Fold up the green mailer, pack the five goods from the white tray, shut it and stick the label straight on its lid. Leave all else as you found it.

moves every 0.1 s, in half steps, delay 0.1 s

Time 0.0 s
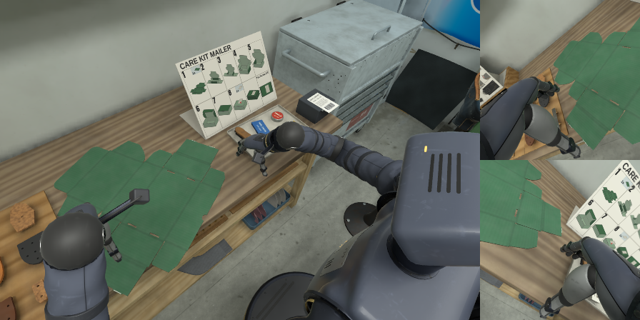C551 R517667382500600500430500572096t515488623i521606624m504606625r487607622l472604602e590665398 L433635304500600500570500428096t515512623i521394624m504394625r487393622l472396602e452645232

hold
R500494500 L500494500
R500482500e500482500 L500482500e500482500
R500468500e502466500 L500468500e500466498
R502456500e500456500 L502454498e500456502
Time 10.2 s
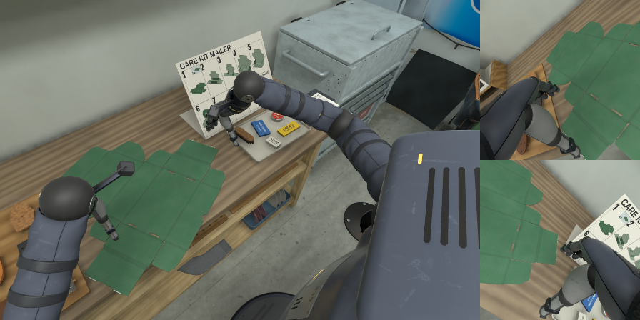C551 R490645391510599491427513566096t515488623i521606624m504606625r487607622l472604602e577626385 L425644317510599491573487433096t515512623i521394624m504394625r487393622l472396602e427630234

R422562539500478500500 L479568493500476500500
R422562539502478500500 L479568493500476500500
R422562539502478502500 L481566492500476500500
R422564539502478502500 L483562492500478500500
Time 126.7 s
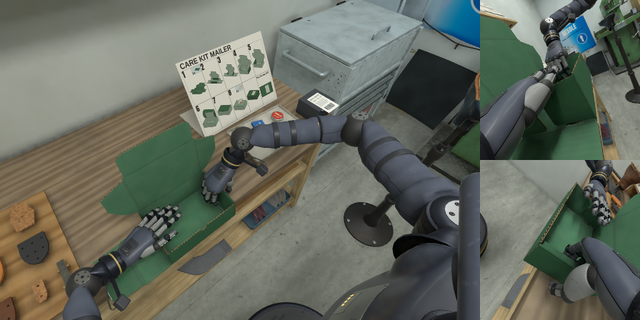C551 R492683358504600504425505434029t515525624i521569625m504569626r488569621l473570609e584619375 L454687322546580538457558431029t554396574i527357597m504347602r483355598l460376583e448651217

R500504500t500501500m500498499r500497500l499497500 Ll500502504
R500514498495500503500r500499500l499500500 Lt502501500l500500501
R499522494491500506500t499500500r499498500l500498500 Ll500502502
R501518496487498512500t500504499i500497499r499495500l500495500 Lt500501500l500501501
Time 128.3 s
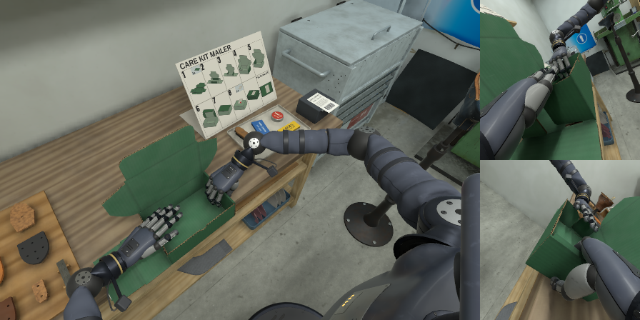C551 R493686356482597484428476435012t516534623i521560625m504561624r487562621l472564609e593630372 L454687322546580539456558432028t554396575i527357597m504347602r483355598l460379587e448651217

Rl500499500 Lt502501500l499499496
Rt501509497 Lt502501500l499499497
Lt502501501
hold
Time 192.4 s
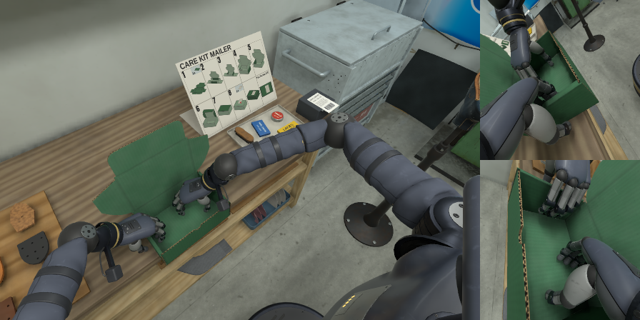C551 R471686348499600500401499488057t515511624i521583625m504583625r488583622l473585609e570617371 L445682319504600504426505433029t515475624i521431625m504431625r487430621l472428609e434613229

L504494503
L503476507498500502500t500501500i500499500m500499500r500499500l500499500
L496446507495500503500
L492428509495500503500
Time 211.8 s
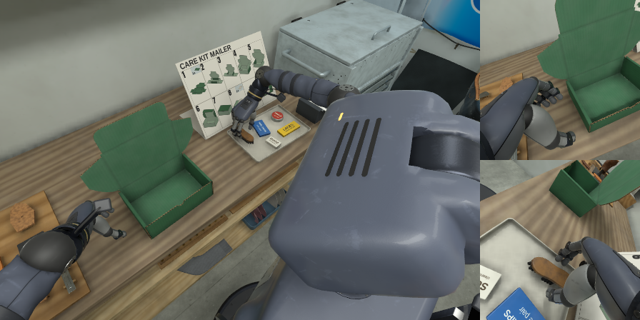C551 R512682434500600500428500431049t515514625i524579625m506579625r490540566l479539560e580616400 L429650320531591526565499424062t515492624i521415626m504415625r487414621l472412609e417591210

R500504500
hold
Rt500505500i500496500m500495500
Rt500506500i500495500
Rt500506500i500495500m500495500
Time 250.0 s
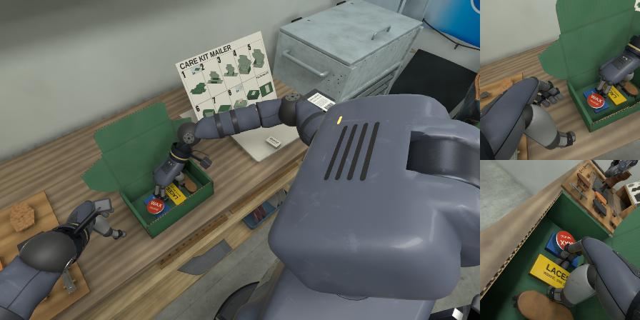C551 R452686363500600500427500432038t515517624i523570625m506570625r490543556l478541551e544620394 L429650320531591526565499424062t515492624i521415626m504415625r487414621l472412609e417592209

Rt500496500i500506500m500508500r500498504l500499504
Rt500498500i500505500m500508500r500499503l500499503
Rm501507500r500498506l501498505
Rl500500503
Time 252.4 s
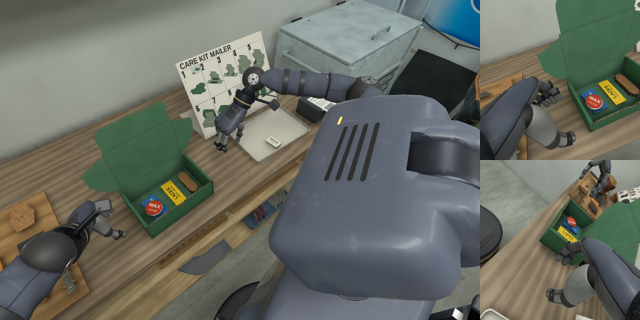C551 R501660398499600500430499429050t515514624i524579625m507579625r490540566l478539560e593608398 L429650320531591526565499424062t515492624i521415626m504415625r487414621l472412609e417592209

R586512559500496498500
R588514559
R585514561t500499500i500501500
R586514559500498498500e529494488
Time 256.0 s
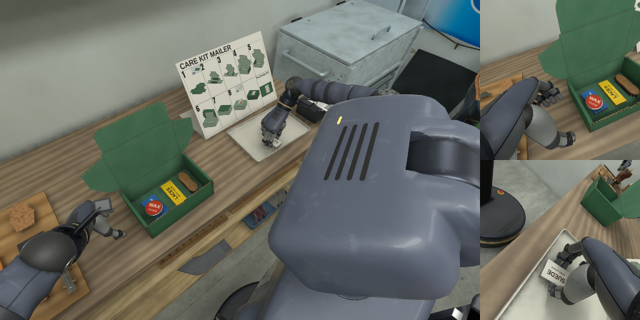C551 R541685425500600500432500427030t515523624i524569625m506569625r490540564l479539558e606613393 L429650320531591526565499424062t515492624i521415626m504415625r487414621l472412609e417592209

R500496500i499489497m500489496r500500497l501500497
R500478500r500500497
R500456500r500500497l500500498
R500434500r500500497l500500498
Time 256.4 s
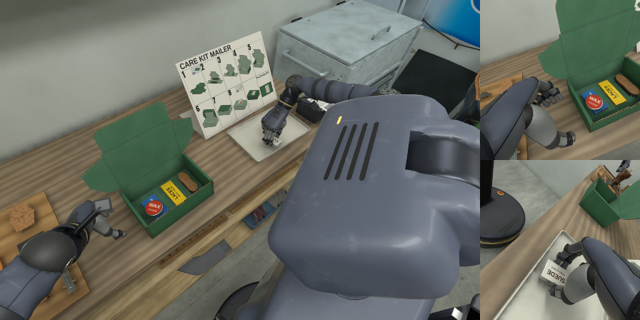C551 R541682425500600500432500427030t515524624i524568625m506568625r490540561l479539555e607613393 L429650320531591526565499424062t515492624i521415626m504415625r487414621l472412609e417592209

R498422498e511472498
R490430490m499490497r500501498l500501498e506476499
R475446481
R452464465498502500500
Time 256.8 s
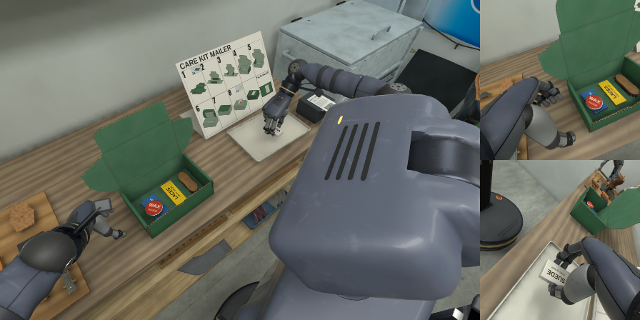C551 R539667424500600500432500427030t515523624i524568625m506568625r491540558l479540552e609608392 L429650320531591526565499424062t515492624i521415626m504415625r487414621l472412609e417592210

R430472453r499501499l500501499
R420482444500502500500
R416486441
R415488439500502500500r500502499l500501500
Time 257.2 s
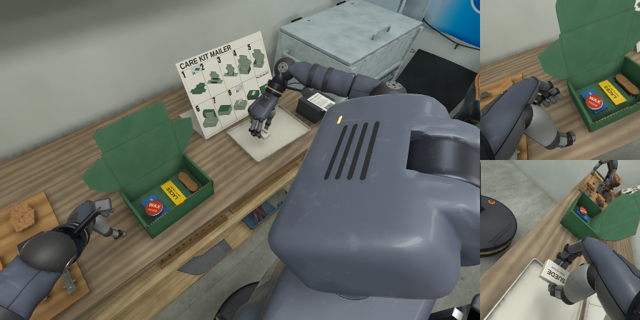C551 R524662413501600500431500428030t515523624i524568625m506568625r490541557l478541551e606608394 L429650320531591526565499424062t515492624i521415626m504415625r487414621l472412609e417592210

R415488439e455498517
R415488439500502502500e449494518
R414488441500504502500e445494517
R415490439
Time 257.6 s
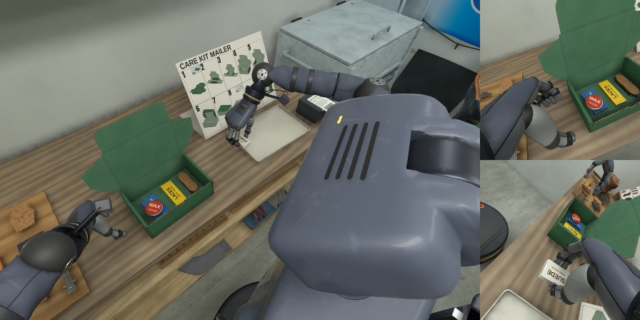C551 R505659400501600500430500429030t515523624i524568625m506568625r490543556l478542551e596608397 L429650320531591526565499424062t515492624i521415626m504415625r487414621l472412609e417592210

R415492439
R417498439500502502500
R417500439
R415502439500502500500e423498504
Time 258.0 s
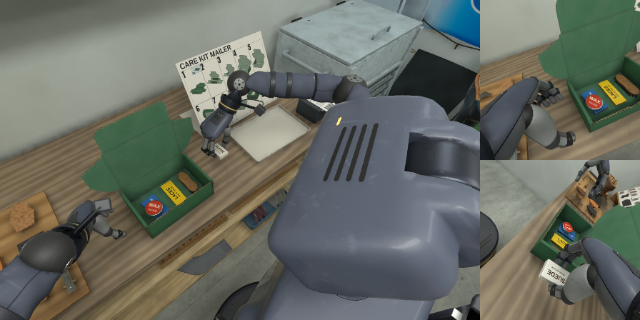C551 R487658386501600499429500430030t515523624i524568625m506568625r490543556l478542551e582608400 L429650320531591526565499424062t515492624i521415626m504415625r487414621l472412609e417592209

R415504439e416494501
R415506439502502502500e415494496
R416506441502502502500
R421504447
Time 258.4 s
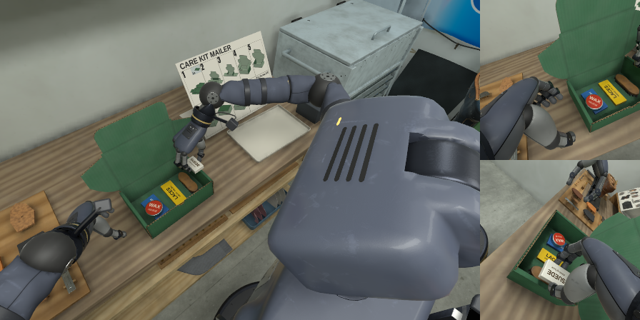C551 R468660373501600500428500431030t515523624i524568625m506568625r490543556l478542551e563607400 L429650320531591526566499424062t515492624i521415626m504415625r487414621l472412609e417592209

R431506451500502502500
R449518463
R468534477500502500500
R486558491t501521494e483522492
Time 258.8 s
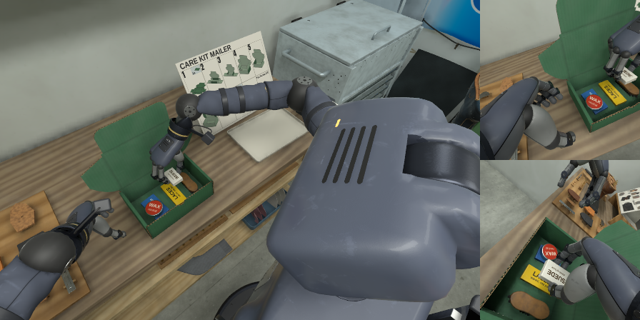C551 R454663363500600500427500432030t515523624i524568625m506568625r490543556l478542551e548609397 L429650319531591526566499424062t515492624i521415626m504415625r487414621l472412609e417592209

R496574497e491528494
R500568500
R500554500
R500542500
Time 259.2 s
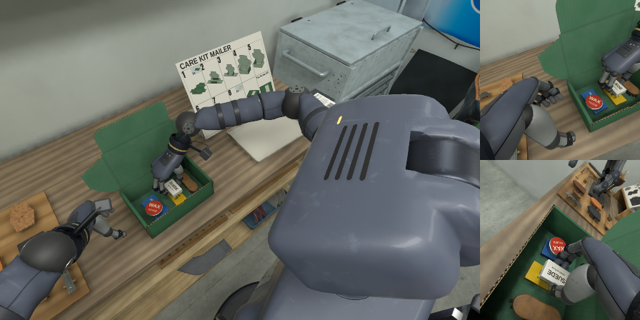C551 R453677363501600500427500432030t514524624i524568625m506568625r490543556l478542551e545615396 L429650320531591526565499424062t515492624i521415626m504415625r487414621l472412609e417592209

R500534498
R502518498
hold
hold
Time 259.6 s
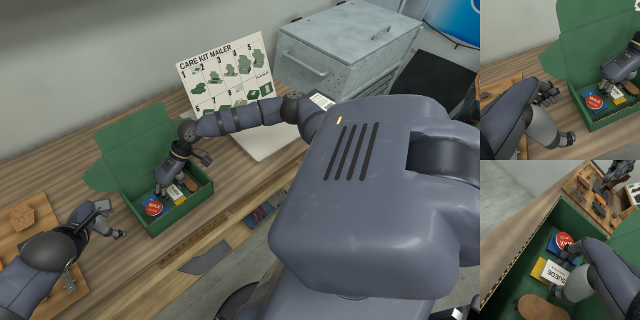C551 R453683363500600500427500432030t514524624i524568625m506568625r490543556l478542551e544619395 L429650320531591526565499424062t515492624i521415626m504415625r487414621l472412609e417592209

hold
R498500502t501516496i499492498m500492497
R496496501500500502500t500505499i500497499m500497499
R498478502t500499500i500501500m500501500
R500456502t500498500i500502500m500502500
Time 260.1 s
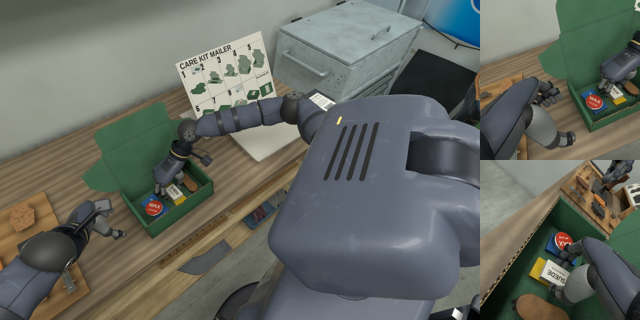C551 R452682363500600500427500432031t514522624i524568625m506569625r490543556l478542551e544619395 L429650320531591526565499424062t515492624i521415626m504415625r487414621l472412609e417592209

R502430500t500498500i500504500m500503500
R504414499t500501500i500501500m500501500e509454508
R508422502498506500500t500497500i500504500m500505500r500500501l500500501e514454509
R512442502496512499500i500504500m500505500r500498504l501498503e521468508
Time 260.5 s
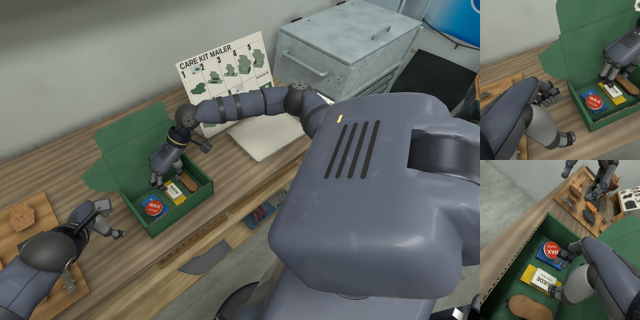C551 R453666363499600500426499432035t514521624i524571625m506571625r490543556l478542551e546612396 L429650320531591526565499424062t515492624i521415626m504415625r487414621l472412609e417591210

R517466506494520499500i500504500r500499503l501497504e529480510 Le500502498
R522482511492526500500t501497500i500503500m500503500r500498506l501498505e536482512
R528492512490530500500r500500504l500499504e547492512 Le500510498
R528488512490532500500t501498500i500502500m500502500r500500504l500500503e547490510
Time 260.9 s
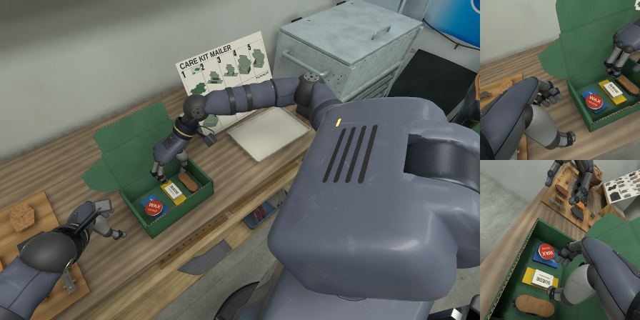C551 R457660364499600495416496446045t515517624i524576625m506577625r490541562l479539556e552606399 L429650320531591526566499424062t515492624i521415626m504415625r487414621l472412609e417592209

R530490512490534500500r500500502
R532494513490534500500t500498500i500502500m500501500r500500502l500500502
R532492513490532500500
R532492513490532500500t500498500i500502500m500502500r500499501
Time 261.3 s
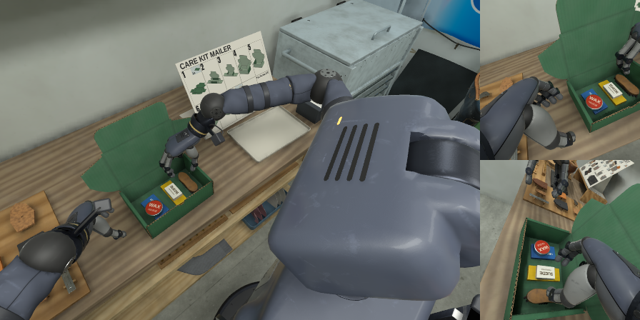C551 R464658367497599488405493469048t515515624i524578625m506579625r490541565l478539559e563604401 L429650320531591526565499424062t515492624i521415626m504415625r487414621l472412609e417592209

R532492513490534500500r500499501
R532490513490534500500t500498500i500502500m500502500
R532490513490534500500
R532492513490534500500t500498500i500502500m500501500
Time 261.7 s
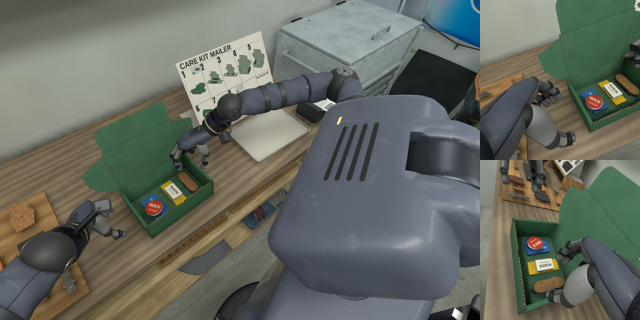C551 R470656370492598481401491495052t515513624i524580625m506581625r490540566l478539560e574603401 L429650320531591526565499424062t515492624i521415626m504415625r487414621l472412609e417592209

R532494511490534500500e544494497
R532492511490534500500t500498500m500502500e542492495
R532492511490534500500t500499500i500501500
R530492511490534500500t500498500i500502500m500502500
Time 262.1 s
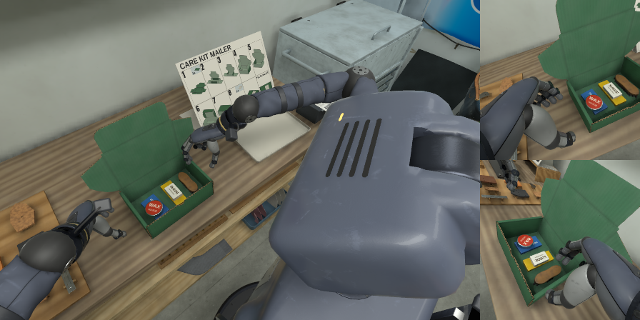C551 R477654372486596476403492522055t515511624i524582625m506582625r490540566l478539560e584601400 L429650320531591526565499424062t515492624i521415626m504415625r487414621l472412609e417592210

R530490512490532500500t500499500
R532492513490532500500t500498500i500502500m500502500
R532492511490534500500m500501500
R532492511490534500500t500498500m500501500
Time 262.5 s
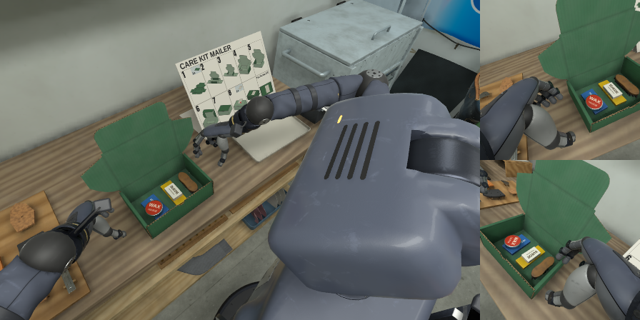C551 R484652375480594473411494546059t515510624i524584625m506584625r490540566l478539560e593602398 L429650320531591526565499424062t515492624i521415626m504415625r487414621l472412609e417592209

R530492511490532500500i500501500m500501500
R529492510490532500500
R525494509492526500500m500501500
R517496506494518499500
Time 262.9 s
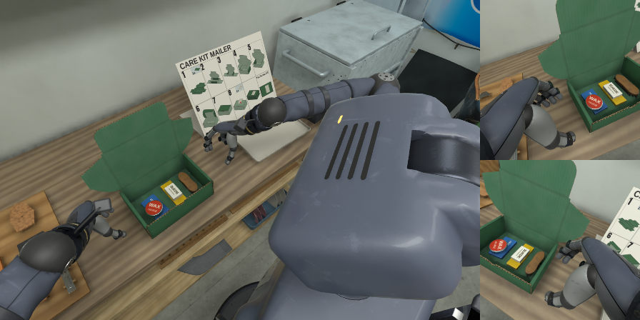C551 R490650377472592472425498567061t515508624i524585625m506585625r490540566l478539560e600603396 L429650320531591526565499424062t515492624i521415626m504415625r487414621l472412609e417592209

R510498502
R502498500500502500500
hold
hold
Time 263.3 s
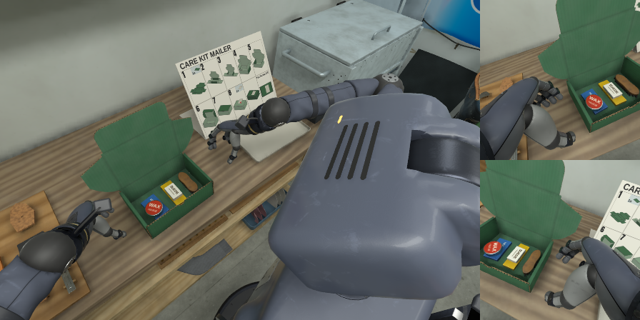C551 R492650378471591472430499571062t515508624i524585625m506585625r490540566l478539560e602603395 L429650320531591526565499424062t515492624i521415626m504415625r487414621l472412609e417592209

R494502517495498505500 L503508513505502505500i500499500r500499500l500499500
R486504536489496512500 L507516526511506508500t500502500i500498500m500498500r500498500l500498500
R479506559484496519500 L512526541516510514500
R474506576481494525500 L512534550521510517500r500498500l500499500
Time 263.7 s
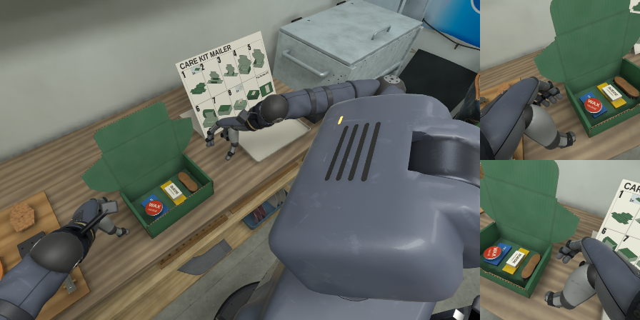C551 R490650382466588466428499569062t515508624i524585625m506585625r490540566l478539560e603604395 L430652324528591530563506423064t515493624i521414626m504414625r487413621l472410609e416593212

R472506584480494528500e500504500 L513540544519508514500i500499500
R470506584480494528500e491512502 L512544531514504509500
R469504581480496528500e478542506 L507548516509500506500
R469508579480496528500e472558506 L505548507504498503500
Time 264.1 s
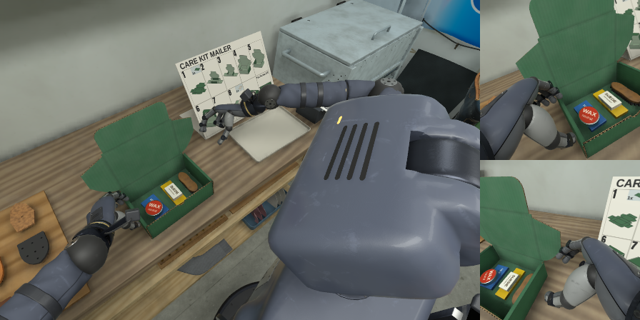C551 R482651400452573452425495566062t515508624i524585625m506585625r490540566l478539560e603606395 L432662332521589540558521421066t515494624i521412626m504413625r487412621l472410609e413601219

R464508574482494527500e458564507 L502542500502496500500
R453506566482494527500e443568506 L502536498500494500500
R439510548480494526500 L503532496500494500500
R425512535481492525500 L505528495500494500500
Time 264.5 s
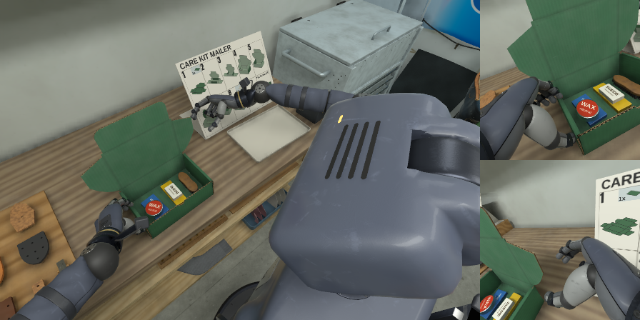C551 R473652415442554440424490564062t515508624i524585625m506585625r490540566l478539560e594620396 L433670333519589542560523423066t515494624i522412625m504413625r487412621l472410609e413608221

R427512515486494518500 L503528495i499501500
R438510501492498511500 L500526498496498497500i498504500
R452506486497500505500e462526494 Li497506500
R464502476e480516496 Li496507501
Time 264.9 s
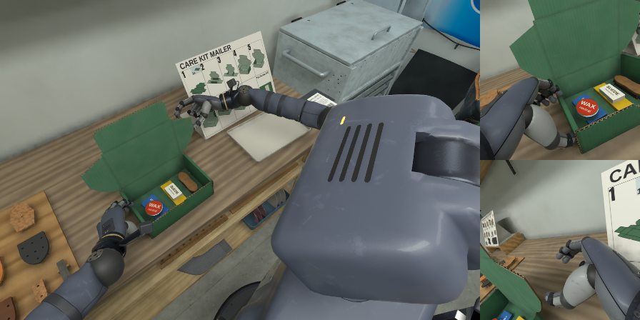C551 R459653416439541432423486562062t515508624i524585625m506585625r490540566l478539560e577632396 L433671332517588545561526425068t514494624i524407625m504413625r487412621l472410609e413611220

R492498472500500500500e510502500 Li496509501
R516496471e536492502 Li496510501
R534498464 Lt502500501i496511501
R539500453
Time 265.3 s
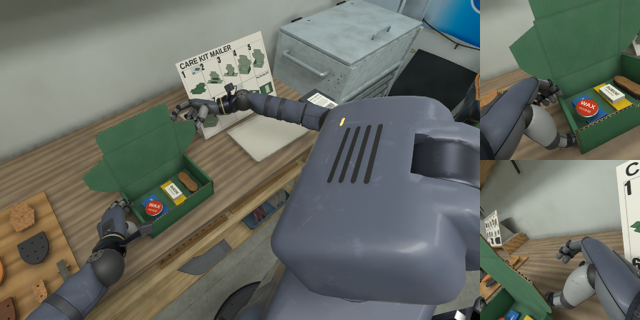C551 R459652409438541433423486562061t514509624i524585625m506585625r490540566l478539560e578633395 L433671332517588545561527425068t514494624i523408625m504413625r487412621l472410609e413612220

R532504443 L498522500i496512501
R521508437t502496500 Lt502497500i497507501m500501500
R503508437t503495500 Lt502489500i498508501m500503500
R486504440 Lt502479498i498513500m500506499
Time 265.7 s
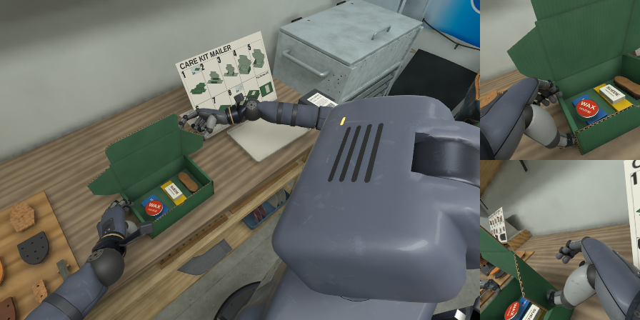C551 R466653397438541433423486562059t513512624i524585625m506585625r490540566l478539560e590632394 L433671332517588545561527425068t514494625i522408625m504413625r487412621l472410609e413612220

R473502451t504494500 Lt503476497i498516500m500506499
R469500465 Lt502487498i498515500m500502500
R477500481t503496500 Lt502502500i497511500m500498500
R491500496t502498501 Lt501509501i497509500m500497500
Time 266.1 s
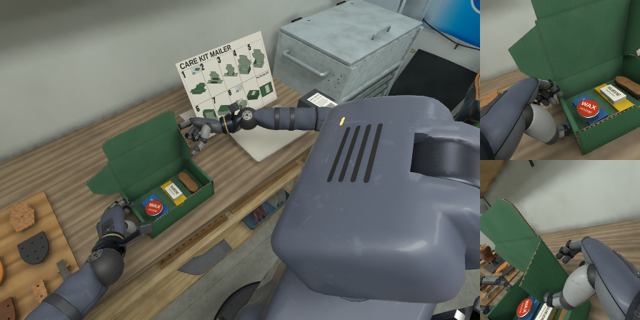C551 R461653387439541432423486562064t516506624i524585625m506585625r490540566l478539560e588630395 L433671332517588545561527426045t514474623i524410625m504418625r487412621l472410609e413612220

R509502514t501500501 Lt501512501i497507500m500497500
R524500530e521498496 Lt501510501i497506500
R533494540501502496500t500502500 Lt501508501i497506501m500498501
R531486545502502492500t499499500 Lt501506501i497506501
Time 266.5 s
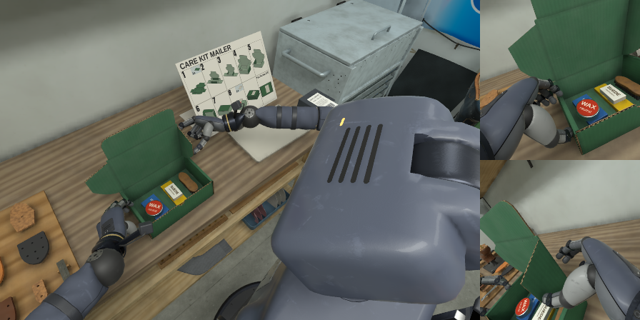C551 R465652391439541432423486562065t517505625i524585625m506585625r490540566l478539560e590630395 L433671332517588545561527426058t514485624i524408625m504415625r487412621l472410609e413612220

R519472547505504487500t499506500i499497501m500497500r500500499l501500499 Lt501505500i497506501
R504456548510506480500t499502499i500501500m500501500r500500501l501500500 Lm500499500
R496446548512508474500i500502500r500500501 Lt501503500i497506501
R492442547512508470500t499499500i500503500m500503500
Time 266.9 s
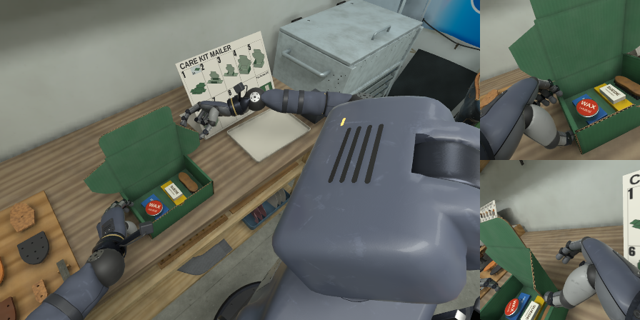C551 R468645400442552437424492564062t515508624i524584625m506585625r490540566l479539559e593620397 L433671332517588545561527426064t514490624i524408625m504413625r487412621l472410609e413612220

R485444544513508468500
R474446537513508468500t500499500i500501500 Li497505500
R457450528513506468500i500501500m500501500e432440510 Lt501501500
R445452519511504468500t500499500e415438507
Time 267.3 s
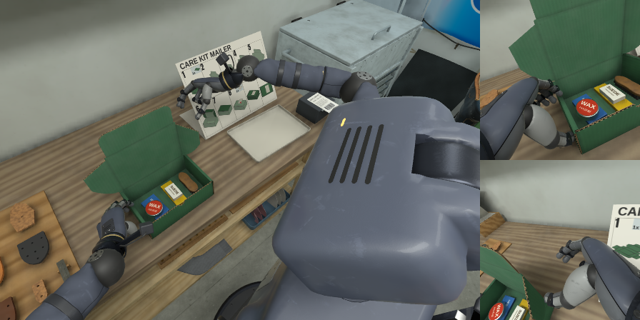C551 R465633409452569446427503568065t515507624i524587626m506587625r490540567l479539560e586605400 L433671332517588545561527426066t514492624i523408625m504413625r487412621l472410609e413612220

R436454515509504467500i500501500m500501500e402442500
R434456513509504469500t500499500i500501500m500501500e400446491
R447464509507504475500t500499500e415450486
R461474508506502481500e436464484
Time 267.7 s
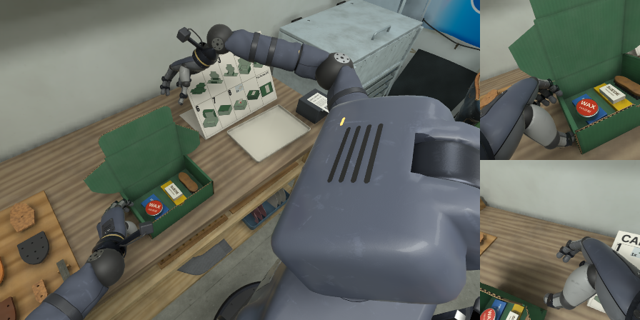C551 R453623412469582452431515571067t515506624i524588626m506588625r490540567l479539560e565592400 L433671332517588545561527425066t514492624i524408624m504413625r487412621l472410609e413612220

R478486506504502489500
hold
hold
hold
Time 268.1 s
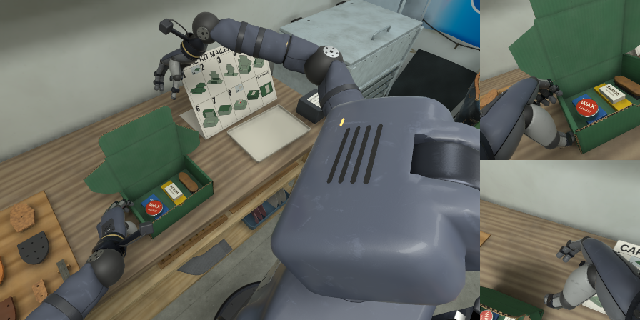C551 R450620412474585455433518572068t515505624i524588626m506588625r490540567l479539560e556587398 L433671332517588545561527425066t514492624i524407624m504413625r487412621l472410609e413612220

hold
hold
R495504505
R494506507
R492506507
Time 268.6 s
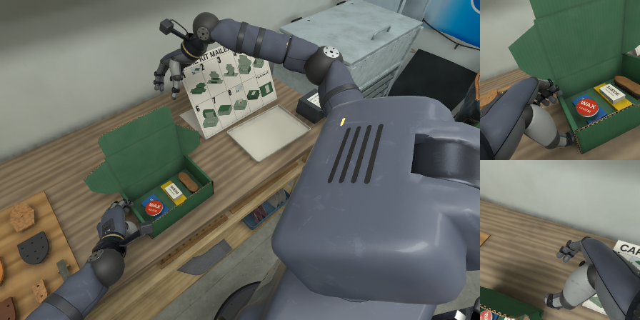C551 R450620413474585455433518572068t515505624i524588626m506588625r490540567l479539560e556587398 L433671332517588545561527425066t514492624i524407624m504413625r487412621l472410609e413612220

hold
hold
R498504502
hold
R488502489499498496500
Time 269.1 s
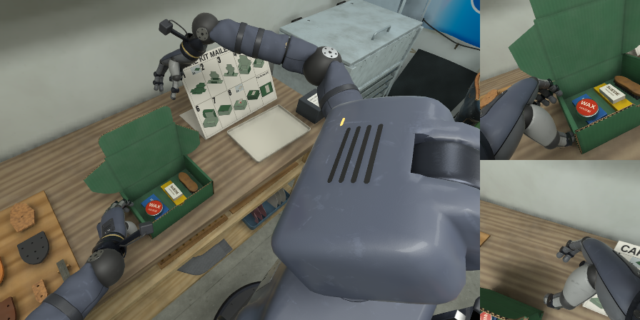C551 R449621413474585455433518572068t515505624i524588626m506588625r490540567l479539560e555588398 L433671332517588545561527425066t514492624i524407624m504413625r487412621l472410609e413612220

R474502470500498492500
R455502443499498487500
R442502424499498484500
R446500415503498486500e442472473
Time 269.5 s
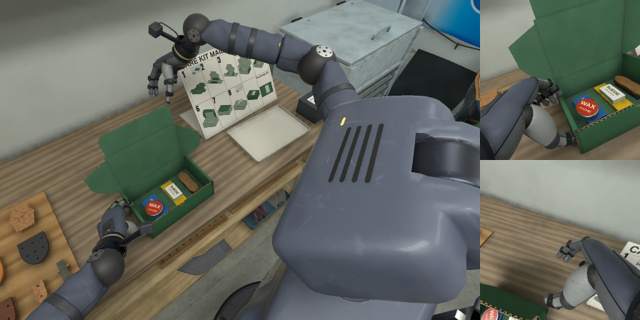C551 R445621406479586454433522571068t515505624i524588626m506588625r490540567l479539560e549586396 L433671332517588545561527425066t514492624i523407624m504413625r487412621l472410609e413612220

R459496414507498495500e466468478
R483494425513498507500
R507496436516500514500t500501500 Lt501501500
R528496443521500519500
